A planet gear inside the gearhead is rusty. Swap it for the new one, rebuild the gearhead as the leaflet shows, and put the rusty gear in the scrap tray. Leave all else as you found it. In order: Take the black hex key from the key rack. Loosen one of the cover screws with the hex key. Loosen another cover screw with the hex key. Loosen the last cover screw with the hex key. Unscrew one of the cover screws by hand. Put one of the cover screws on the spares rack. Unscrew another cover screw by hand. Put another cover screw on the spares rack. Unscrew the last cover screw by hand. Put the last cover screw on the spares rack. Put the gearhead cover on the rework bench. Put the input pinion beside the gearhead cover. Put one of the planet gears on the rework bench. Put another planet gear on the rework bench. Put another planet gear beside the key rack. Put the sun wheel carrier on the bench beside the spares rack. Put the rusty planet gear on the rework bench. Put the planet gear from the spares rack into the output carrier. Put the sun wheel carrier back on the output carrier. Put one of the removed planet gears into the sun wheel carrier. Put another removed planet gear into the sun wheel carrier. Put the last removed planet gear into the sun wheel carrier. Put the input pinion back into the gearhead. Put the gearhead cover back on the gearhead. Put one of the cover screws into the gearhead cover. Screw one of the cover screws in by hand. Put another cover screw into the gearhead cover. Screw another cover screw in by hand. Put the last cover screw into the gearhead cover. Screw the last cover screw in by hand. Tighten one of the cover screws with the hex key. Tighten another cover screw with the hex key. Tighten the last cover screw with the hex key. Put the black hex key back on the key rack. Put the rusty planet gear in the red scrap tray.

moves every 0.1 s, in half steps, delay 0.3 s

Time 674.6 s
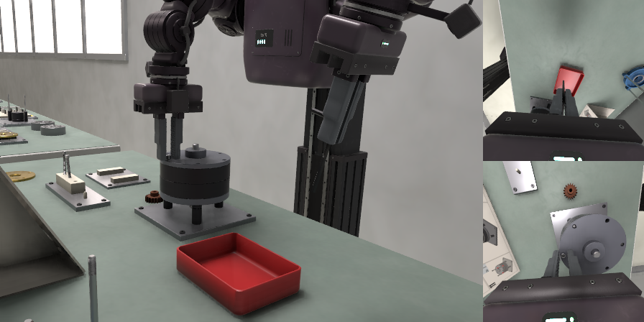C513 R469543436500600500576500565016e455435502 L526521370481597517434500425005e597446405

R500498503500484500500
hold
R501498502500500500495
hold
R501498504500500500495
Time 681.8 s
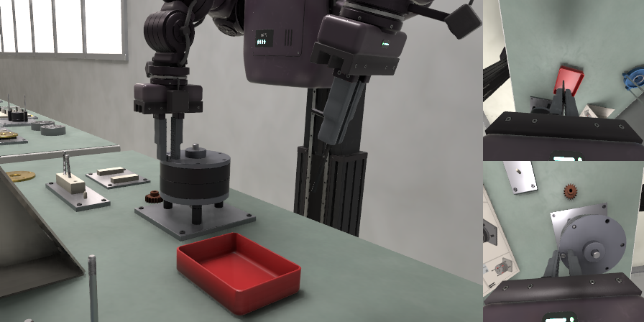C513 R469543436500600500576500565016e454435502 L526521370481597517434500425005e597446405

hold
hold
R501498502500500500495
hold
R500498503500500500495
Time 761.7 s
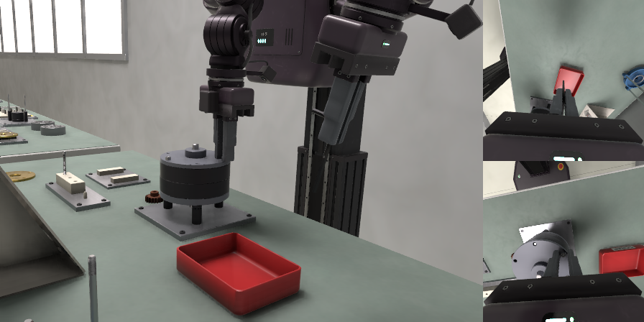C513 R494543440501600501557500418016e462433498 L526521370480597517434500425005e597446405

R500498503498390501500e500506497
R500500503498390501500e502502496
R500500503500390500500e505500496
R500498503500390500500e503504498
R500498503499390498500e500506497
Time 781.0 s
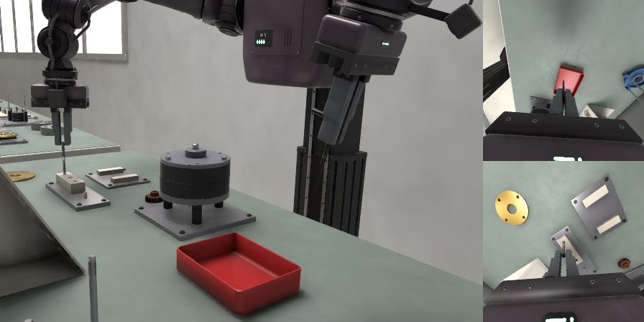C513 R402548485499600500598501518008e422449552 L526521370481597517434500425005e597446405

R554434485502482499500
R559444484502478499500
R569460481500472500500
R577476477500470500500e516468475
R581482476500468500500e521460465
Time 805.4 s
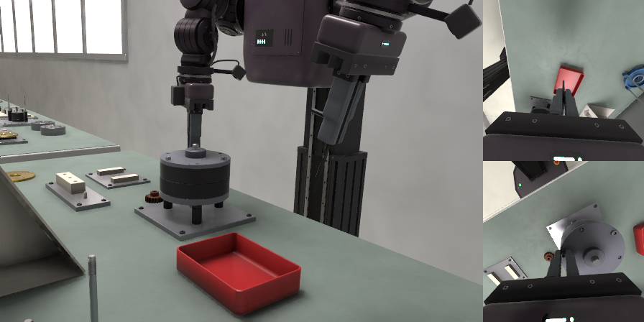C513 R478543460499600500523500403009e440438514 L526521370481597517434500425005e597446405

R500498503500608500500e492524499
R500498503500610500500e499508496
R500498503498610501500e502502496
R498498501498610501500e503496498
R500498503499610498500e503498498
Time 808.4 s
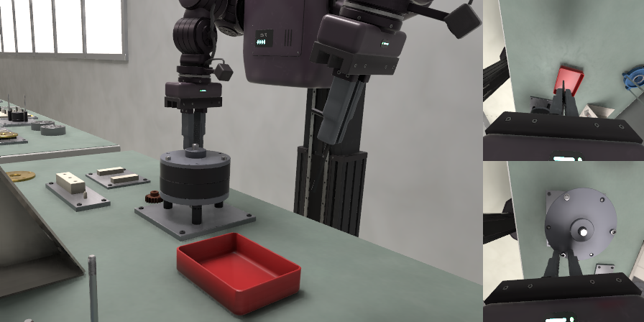C513 R477543460499600500433500426016e440439514 L526521370481597517434500425005e597446405

R500498503500390500500e525472496
R501498504500392500500
R501498504500390500500e528472493
R501498502500390500500
R500500503500392500500
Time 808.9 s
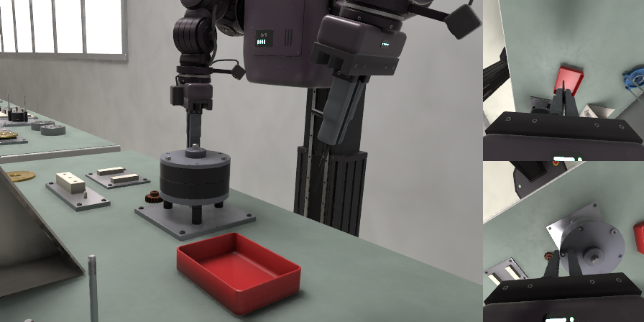C513 R477543460499600500541500409016e445430513 L526521370481597517434500425005e597446405

R500500503500390500500e533474494
R500498503500390500500
R500498503500390500500
R501498504500390500500
R500498503500392500500e516492495
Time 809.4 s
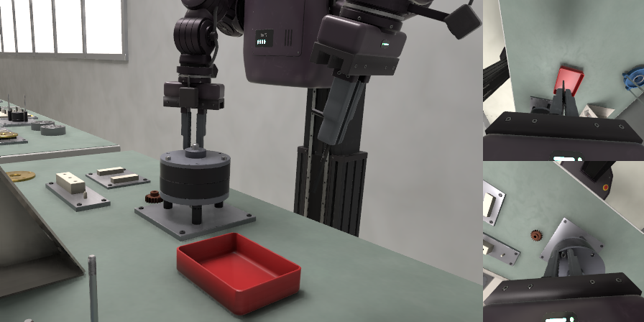C513 R477543460499600500599501490016e453423512 L526521370481597517434500425005e597446405

R500498503500392500500e502502496
R500500503500390500500e495506497
R500500503500406500500e495506497
R501498502500450500500
hold
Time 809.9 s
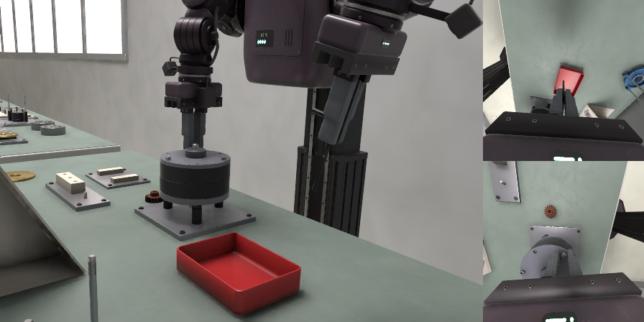C513 R477543460499600500567501574016e459418512 L526521370480597517434500425005e597446405

hold
R501500504500500500495
hold
R500500503500500500495
R500498503
R500498503498500501497
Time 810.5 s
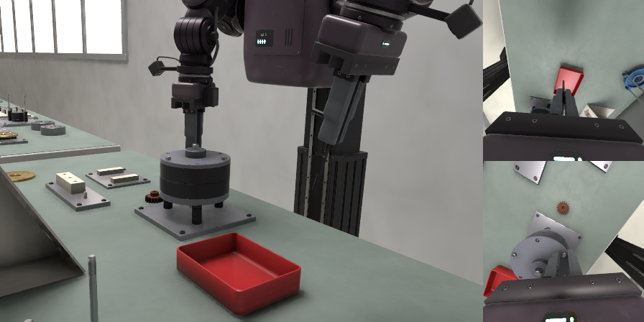C513 R478543459499600500530500595016e459419512 L526521370481597517434500425005e597446405

hold
hold
hold
hold
hold
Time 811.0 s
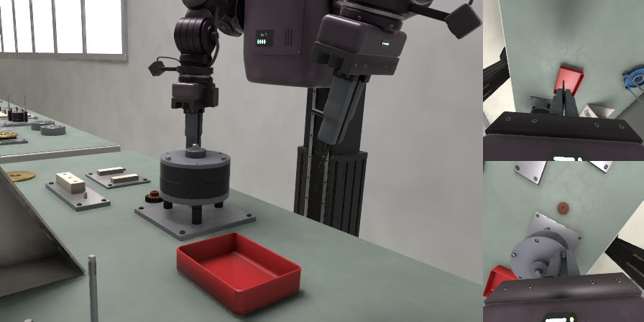C513 R478543460499600500530501596011e459419512 L526521370481597517434500425005e597446405

R500498503500518500500
R501498502500562500497
R501498502499596498500
R501498502497608500500
R501498502497610500500
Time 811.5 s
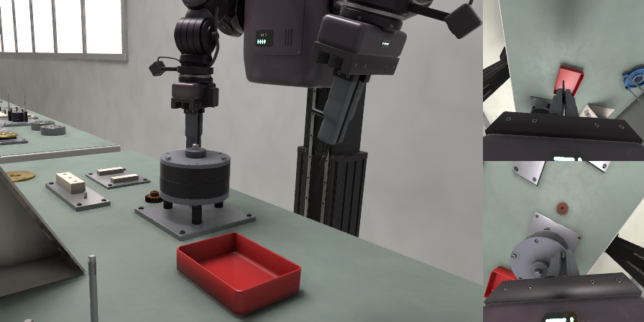C513 R478543460499600500535500594009e458419512 L526521370481597517434500425005e597446405

R501498502499610498500e473528501
R501498502499610498500
R501498502500608500500
R501498502499610498500
R501498502497610500500e478530502
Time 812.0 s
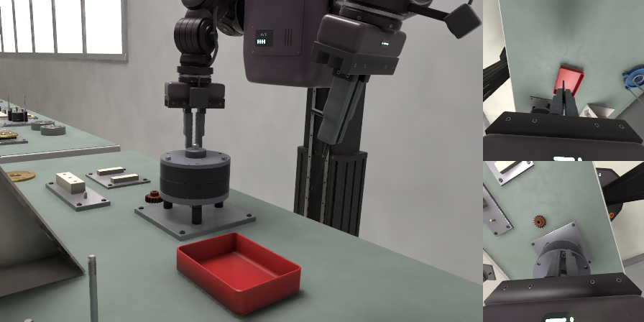C513 R478543460499600500595501533009e449426513 L526521370481597517434500425005e597446405

R501498502498610501500
R501498502500610500500
R501498502499610498500e483530501
R501498502497608500500
R501498502497608500500
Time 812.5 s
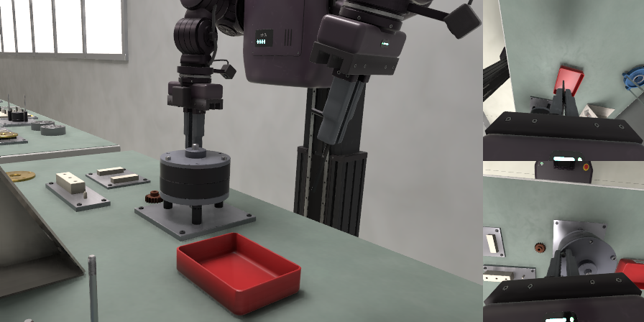C513 R477543460499600500568501427009e442434514 L526521370481597517434500425005e597446405

R501498502499610498500
R501498502499610498500e490526500
R501498502500610500500
R501498502500610500500e500506497
R500498503497610500500e500500500
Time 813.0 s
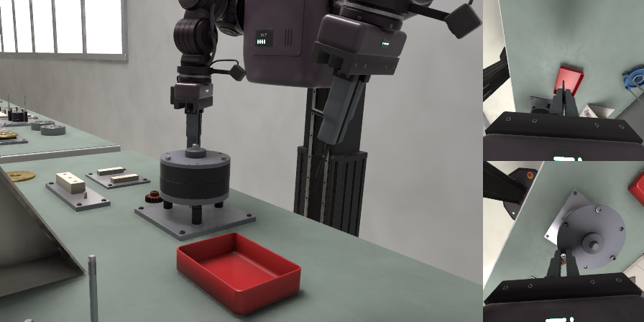C513 R478543460499600500471499404009e437443515 L526521370481597517434500425005e597446405

R500498503497608500500e500500500
R500498503499610498500e500500497
R500498503499598498500
R500498503500570500500
R500498503500540500500
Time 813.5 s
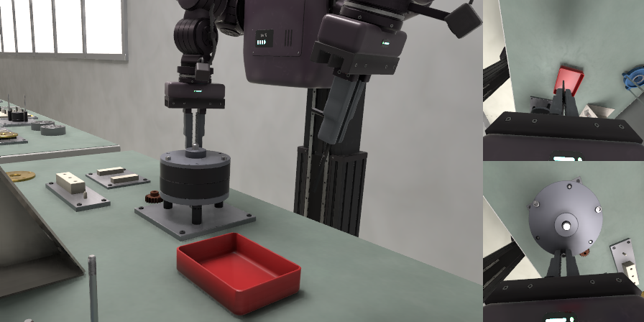C513 R478543460499600499403499477009e436446515 L526521370480597517434500425005e597446405

R500498503500518500500
hold
hold
R500498503498498501507
hold
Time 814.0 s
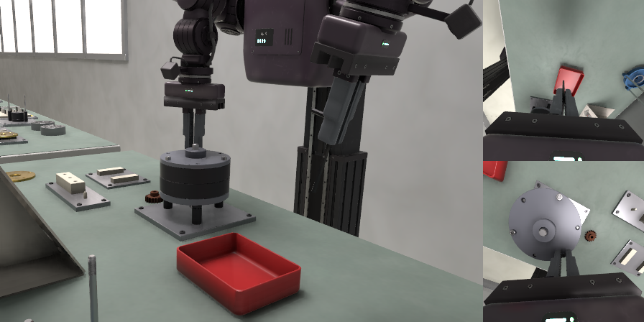C513 R478543460499600500406499533009e435448515 L526521370481597517434500425005e597446405

hold
hold
hold
hold
hold
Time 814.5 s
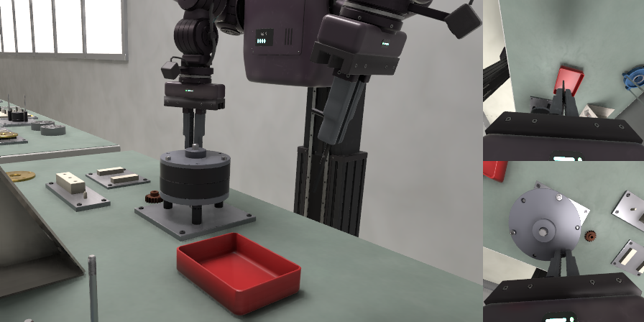C513 R478543460499600500406499533012e435448515 L526521370481597517434500425005e597446405

R502498503500488500500
R502500503500470500500e506490498
R500500503500440500500
R500498503500410500500
R501498504500394500500e513472494
R501498504500390500500
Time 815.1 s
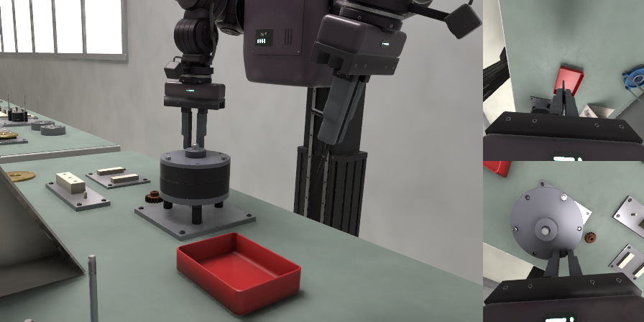C513 R478543460499600500404499527016e436447515 L526521370481597517434500425005e597446405

R500498503501390502500
R500500503501390502500e521472494
R500498503500390500500
R500498503500390500500e522470495
R500498503500390500500
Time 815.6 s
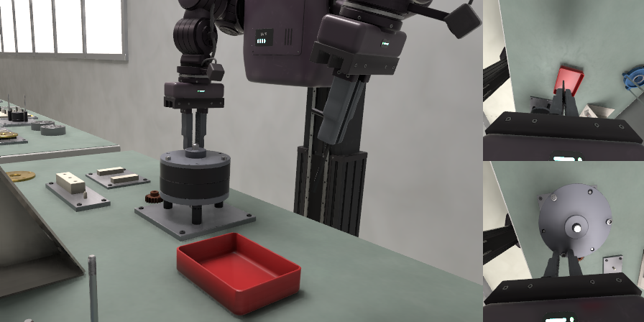C513 R478543460499600500426499433016e439440514 L526521370481597517434500425005e597446405

R500498503500392500500
R500498503500390500500e525472493
R501498504501390502500
R501498504500390500500
R502500503500390500500e531474493
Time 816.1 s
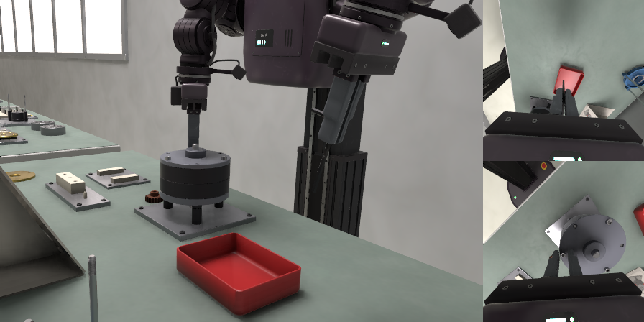C513 R477543460500600500511500401016e444432514 L526521370481597517434500425005e597446405

R498498501498392501500
R500498503500390500500
R500498503500390500500e534476491
R500500503500390500500
R501500504500390500500e518490493
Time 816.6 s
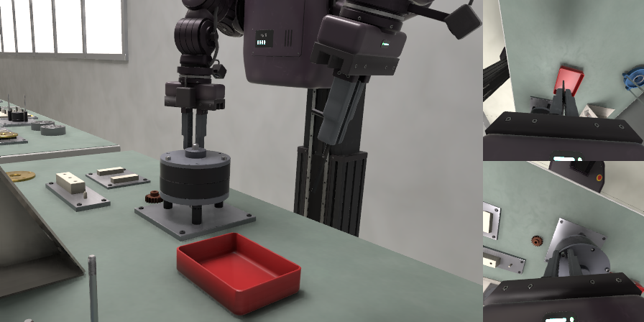C513 R477543460499600500595501469016e452424513 L526521370481597517434500425005e597446405

R501498504500390500500e507500497
R500498503500392500500e503502498
R500500503500394500500e498506497
R500498503500428500500
R501498502500472500500
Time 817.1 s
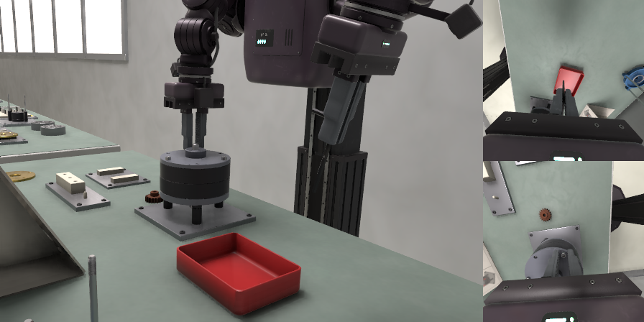C513 R478543460499600500574501567016e458419512 L526521370481597517434500425005e597446405

Re496506495
R500500503500500500495
hold
R500498503500500500495
R501498504
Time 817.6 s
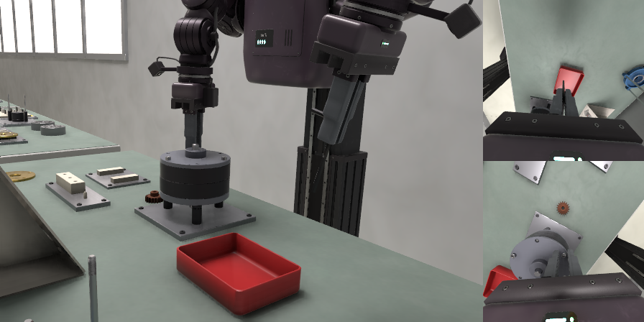C513 R478543460500600500530500595016e458419512 L526521370481597517434500425005e597446405

hold
R500500503500502500497
hold
R500498503498500501497
R500498503498502501500
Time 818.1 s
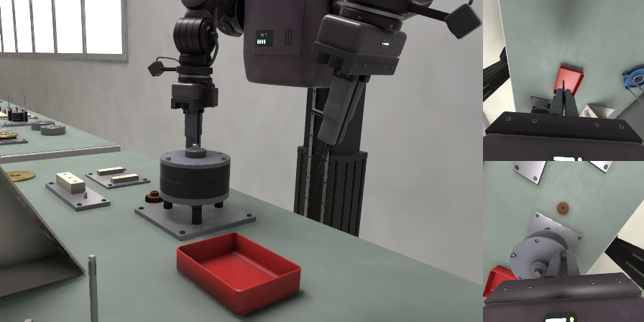C513 R478543460500600500530500596011e458419512 L526521370481597517434500425005e597446405

R501498502500538500500
R501498502500582500500
R501498502499604498500
R501498502497610500500
R501498502497610500500e473528501
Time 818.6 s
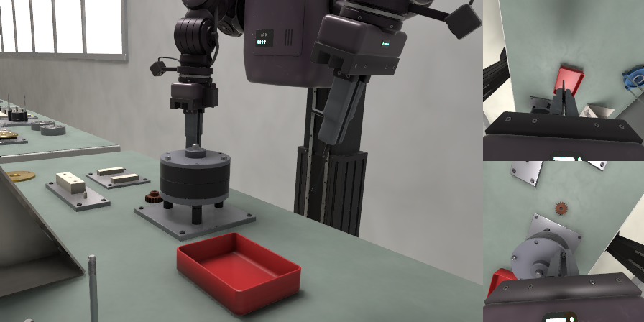C513 R478543460499600500541500591009e457420512 L526521370481597517434500425005e597446405

R501498502499610498500
R500498503499610498500
R500498503498610501500
R498498501498610501500e483528498
R498498501499608498500
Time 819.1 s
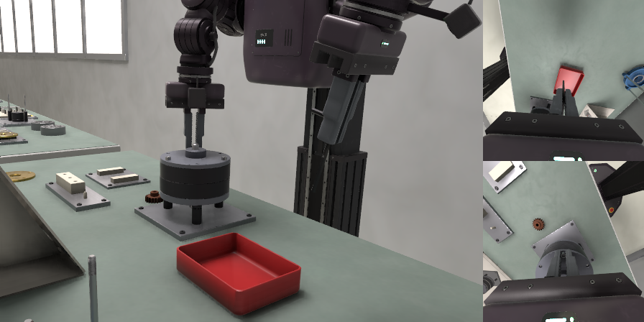C513 R477543460500600500599500512009e448427513 L526521370481597517434500425005e597446405

R498498501499610498500
R498498501500610500500e484528500
R498498501498610501500
R498498501498610501500
R500498503497610500500e487528500
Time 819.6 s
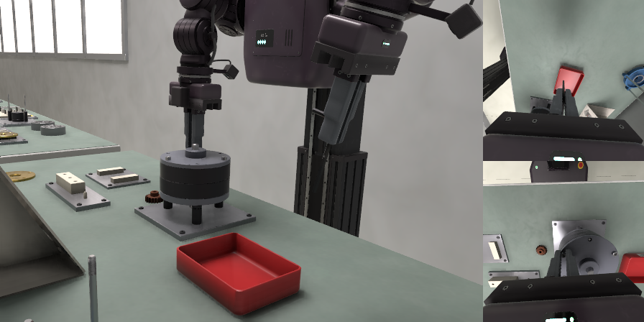C513 R478543460500600500561500420009e441436514 L526521370480597517434500425005e597446405

R500498503499610498500
R500498503500610500500
R500498503500610500500e496516495
R500498503500608500500e503500498
R500498503498610501500e503496498
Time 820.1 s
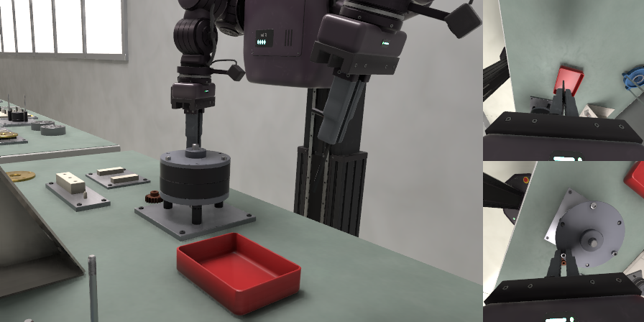C513 R478543460500600499461499408009e437444515 L526521370480597517434500425005e597446405

R500498503498610501500e503496498
R500498503499608498500
R500498503499584498500e494514499
R500498503500554500500
R500498503500528500500
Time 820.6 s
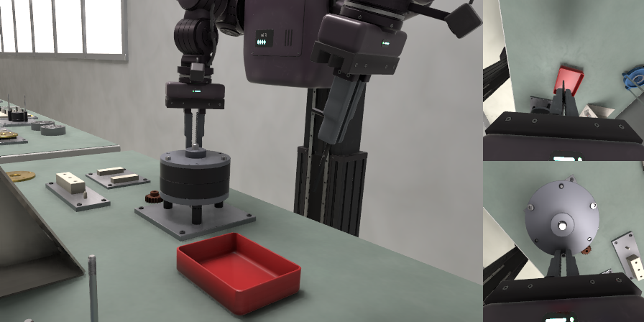C513 R478543460499600500401499488009e437445515 L526521370480597517434500425005e597446405

hold
hold
R500498503498500501507
hold
hold
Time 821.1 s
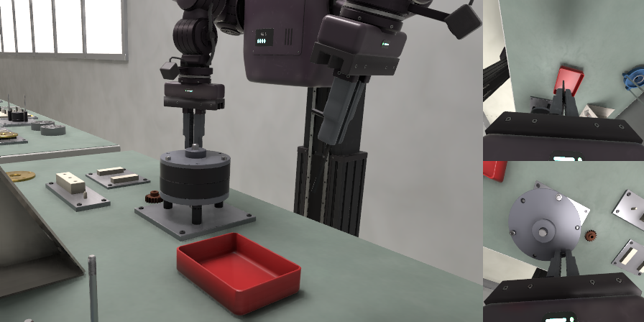C513 R478543460500600500406500534009e435448515 L526521370481597517434500425005e597446405

hold
hold
hold
R501498504500498500500
R502500503500486500500
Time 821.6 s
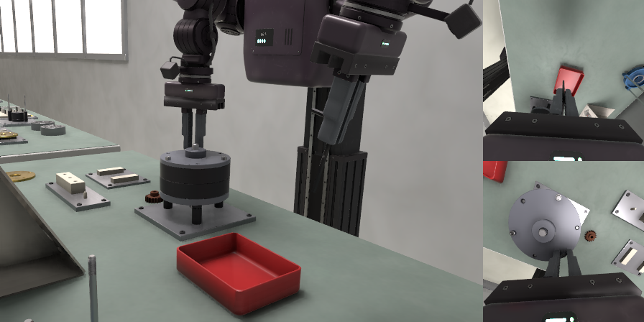C513 R478543460499600499406499534016e435448515 L526521370481597517434500425005e597446405

R501500502500470500500
R500500503500440500500
R498498504500410500500e512476498
R501498504500394500500
R501498504500390500500
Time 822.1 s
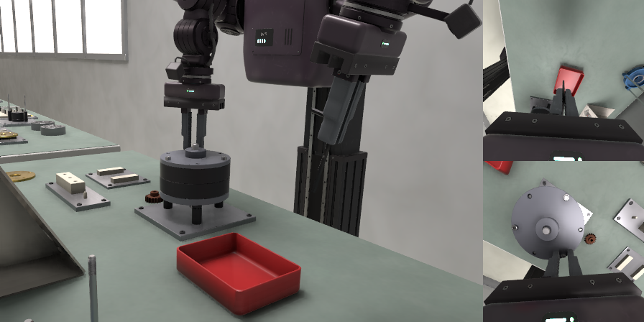C513 R478543460499600500401499517016e436447515 L526521370481597517434500425005e597446405

R501498504501390502500e518470493
R500500503501390502500
R501500502500390500500e519470492
R501498502500390500500
R500498503500390500500
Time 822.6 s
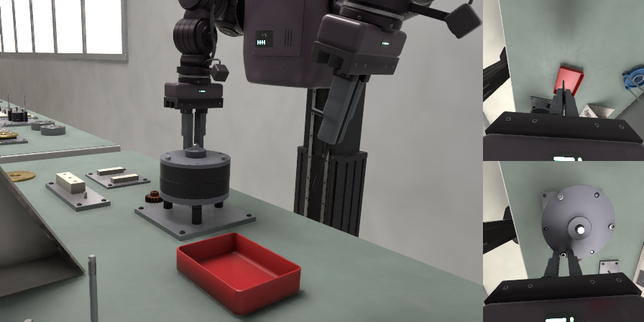C513 R477543460499600500433499426016e439440514 L526521370481597517434500425005e597446405

R501498504500392500500e525472496
R500498503500392500500
R501498504500390500500
R500498503500390500500e528472493
R500498503500390500500
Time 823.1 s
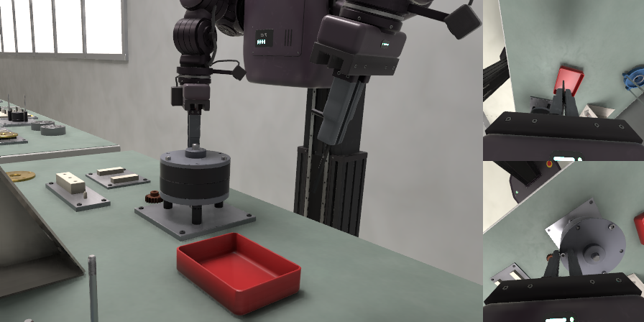C513 R477543460500600500531500405016e444432514 L526521370481597517434500425005e597446405

R500498503498390501500
R501500504500390500500e534474491
R500500503500392500500
R501498502500390500500
R501498504500390500500e522488495
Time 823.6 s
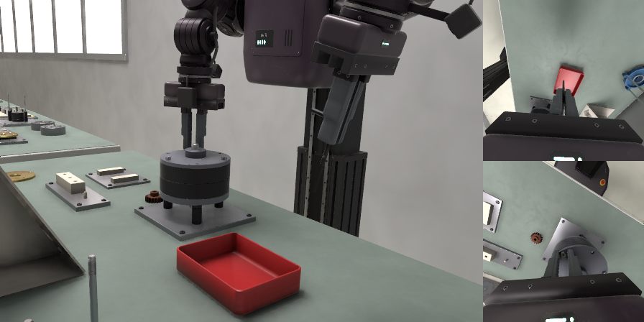C513 R477543460499600500598500479016e452424513 L526521370481597517434500425005e597446405

R500498503500390500500e507498497
R500500503500390500500e502502496
R500498503500394500500e499504496
R500498503500428500500e495506497
R501498502500472500500
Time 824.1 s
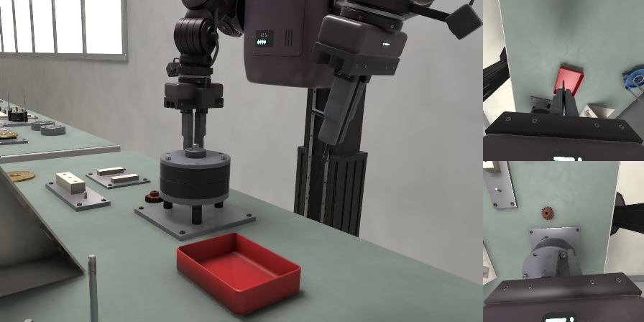C513 R478543460499600500574500567016e458419512 L526521370481597517434500425005e597446405

hold
R501500504500500500495
hold
R500500503500500500495
R500498503
R500498503498500501497
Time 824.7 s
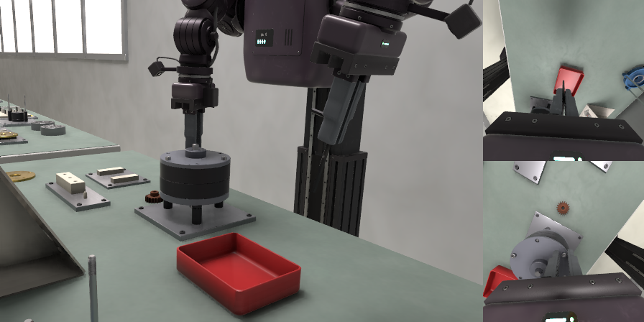C513 R478543459500600500530500595016e458419512 L526521370481597517434500425005e597446405

hold
R500498503500504500500
R500498503500538500497
R500498503500582500500
R501498502497604500500
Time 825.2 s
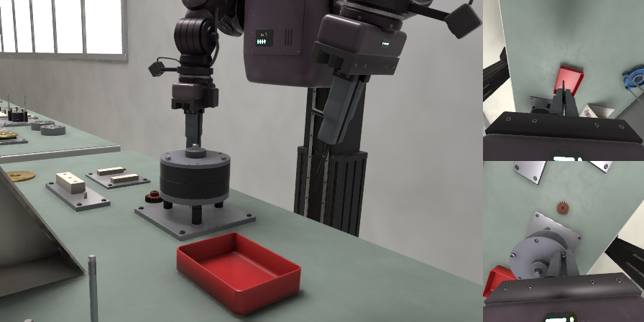C513 R478543460499600500530501596009e458419512 L526521370481597517434500425005e597446405

R501498502497610500500
R501498502499610498500
R500498503499610498500e476530502
R500498503498610501500
R500498503498610501500
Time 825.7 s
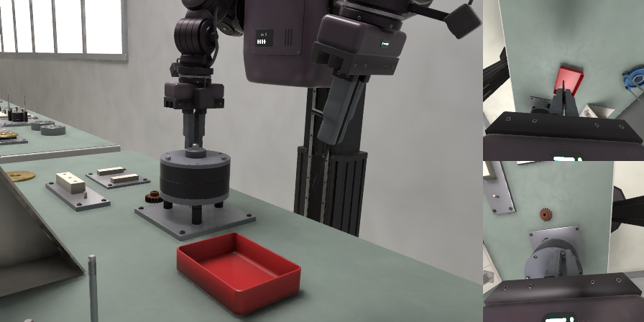C513 R478543460499600500586501552009e451425513 L526521370481597517434500425005e597446405

R500498503499610498500
R498498501499610498500e480530501
R498498501499610498500
R498498501498610501500
R498498501498610501500e488528497
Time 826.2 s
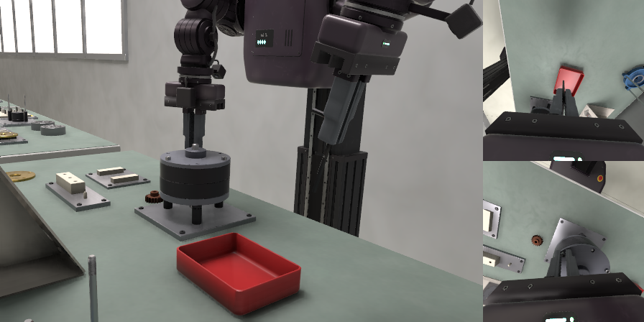C513 R477543460499600500588500452009e443433514 L526521370480597517434500425005e597446405

R500498503500610500500
R500498503499610498500
R498498501497608500500e490528500
R498498501498608501500
R498498501500610500500e499508496
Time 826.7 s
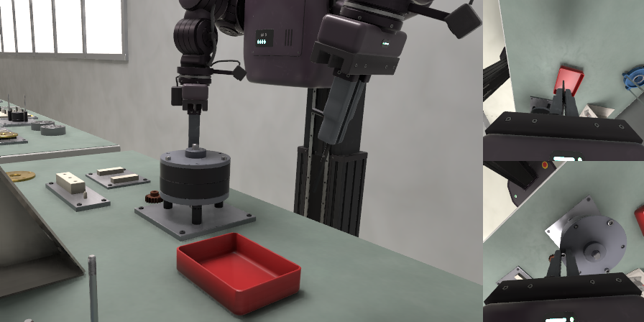C513 R478543460499600500502500400009e439441514 L526521370480597517434500425005e597446405

R498498501499610498500e502500496
R498498501498610501500e500502497
R498498501498610501500e503500498
R500498503500608500500
R500498503499586498500e497512500
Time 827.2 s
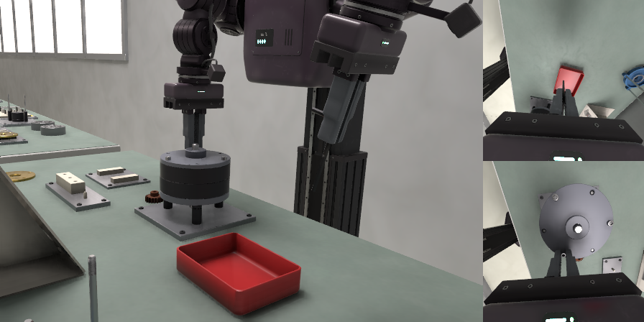C513 R478543460500600500421500439009e436446515 L526520370480597517434500425005e597446405

R498498501497554500500
R498498501498528501500
hold
hold
R498498501500498500507
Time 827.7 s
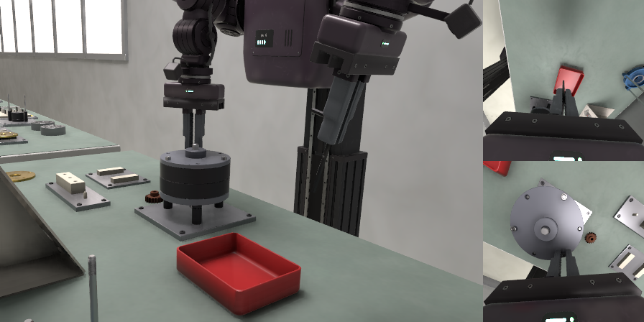C513 R478543460500600500404500529009e435448515 L526521370481597517434500425005e597446405

hold
hold
hold
hold
hold
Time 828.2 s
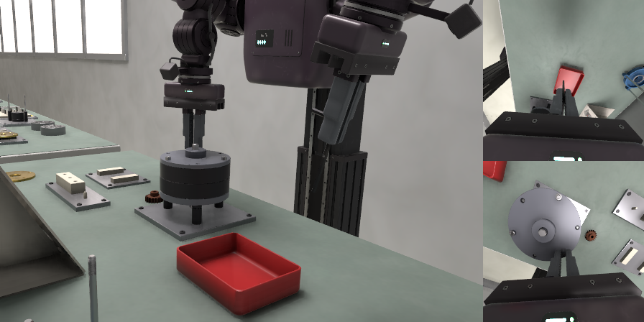C513 R478543460500600500406500534009e435448515 L526521370480597517434500425005e597446405

hold
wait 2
R504498505498486501500
R504498505498470501500
R501500504500440500500
R500500503500408500500e511478494
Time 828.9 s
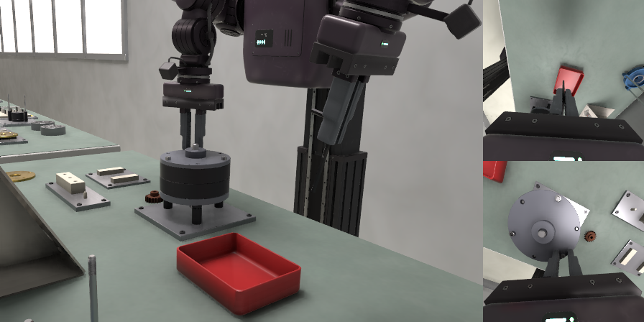C513 R477543460500600500406500533016e435448515 L526521370481597517434500425005e597446405

R500500503500394500500
R500498503501392502500
R501500504501390502500e518472493
R502498503500390500500
R501498504500390500500
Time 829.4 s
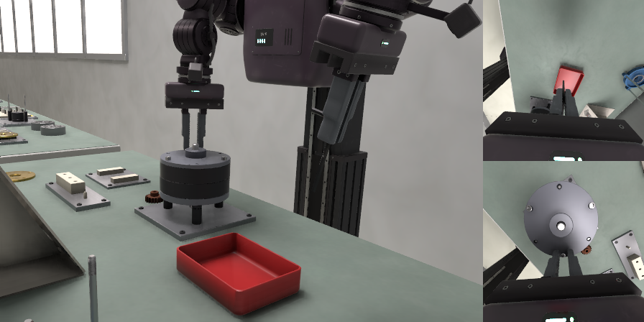C513 R478543460500600499405499469016e437443515 L526521370481597517434500425005e597446405

R500498503500390500500e521470494
R500500503500390500500
R500498503500390500500
R500498503501390502500e526470494
R500498503500390500500
